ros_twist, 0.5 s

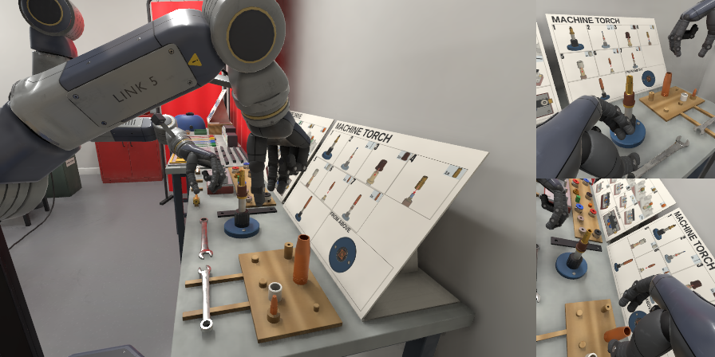R 526 -238 183, -1 0 -100, 62 79 0, 47, tips 15 16 125, 24 78 126, 6 78 126, -10 40 66, -22 39 59. L 422 22 96, 0 -67 -75, -95 22 -20, 25, tips 15 -27 124, 23 -67 126, 6 -67 126, -10 -40 66, -21 -40 59. Base. Camera 432 -605 328, 23 92 -32, 97 -23 4

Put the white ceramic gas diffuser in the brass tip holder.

right_twist: {linear: {x: 0.000, y: 0.000, z: 0.000}, angular: {x: 0.00, y: 0.00, z: 0.00}}
right_gripper: {position: 0.047}
right_thumb: {thumb_x: 0.000, thumb_y: 0.000, thumb_z: 0.000}
right_index: {index_x: 0.000, index_y: 0.000, index_z: 0.000}
right_middle: {middle_x: 0.000, middle_y: 0.000, middle_z: 0.000}
right_ring: {ring_x: 0.000, ring_y: 0.000, ring_z: 0.000}
right_little: {little_x: 0.000, little_y: 0.000, little_z: 0.000}
left_twist: {linear: {x: 0.056, y: 0.103, z: 0.064}, angular: {x: 0.00, y: -0.01, z: -0.20}}
left_gripper: {position: 0.025}
left_thumb: {thumb_x: 0.000, thumb_y: 0.000, thumb_z: 0.000}
left_index: {index_x: 0.000, index_y: 0.000, index_z: 0.000}
left_middle: {middle_x: 0.000, middle_y: 0.000, middle_z: 0.000}
left_ring: {ring_x: 0.000, ring_y: 0.000, ring_z: 0.000}
left_little: {little_x: 0.000, little_y: 0.000, little_z: 0.000}
cmd_vel: {linear: {x: 0.000, y: 0.000}, angular: {z: 0.000}}
